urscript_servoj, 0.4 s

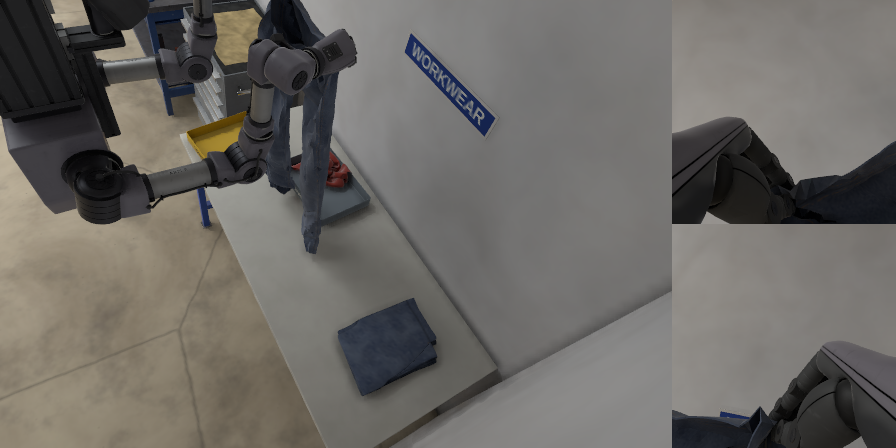R joints 78 -3 97 18 -93 27, 648 -164 1826, 58 52 -63, 78 -12 62, 0, tips 11 39 123, 20 48 125, 5 50 127, -11 47 122, -28 48 109. L joints 85 -8 91 7 -94 -1, 649 165 1856, 68 -19 -71, -68 18 -71, 0, tips 11 -41 123, 21 -49 125, 5 -51 127, -11 -47 122, -28 -48 109. Torso joints 793. Base. Camera 106 -924 2415, 39 43 -81, 86 -48 16
servoj([1.3627, -0.0477, 1.7009, 0.3055, -1.6295, 0.4636]) # right
rq_move(255) # right
set_thumb([0.011, 0.039, 0.123]) # right
set_index([0.020, 0.048, 0.125]) # right
set_middle([0.005, 0.050, 0.127]) # right
set_ring([-0.011, 0.047, 0.122]) # right
set_little([-0.028, 0.048, 0.109]) # right
servoj([1.4799, -0.1338, 1.5968, 0.1301, -1.6457, -0.0191]) # left
rq_move(255) # left
set_thumb([0.011, -0.041, 0.123]) # left
set_index([0.021, -0.049, 0.125]) # left
set_middle([0.005, -0.051, 0.127]) # left
set_ring([-0.011, -0.047, 0.122]) # left
set_little([-0.028, -0.048, 0.109]) # left
set_torso([0.793])
set_base([0.000, 0.000, 0.0000])

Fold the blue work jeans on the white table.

servoj([1.3645, -0.0457, 1.6998, 0.3066, -1.6294, 0.4624]) # right
set_thumb([0.020, 0.073, 0.105]) # right
set_index([0.019, 0.028, 0.115]) # right
set_middle([0.005, 0.036, 0.119]) # right
set_little([-0.029, 0.048, 0.109]) # right
servoj([1.4807, -0.1342, 1.5969, 0.1296, -1.6444, -0.0188]) # left
set_thumb([0.020, -0.075, 0.105]) # left
set_index([0.019, -0.028, 0.114]) # left
set_middle([0.005, -0.039, 0.120]) # left
set_ring([-0.011, -0.048, 0.122]) # left
set_little([-0.029, -0.049, 0.110]) # left
set_base([0.000, -0.055, 0.0001])
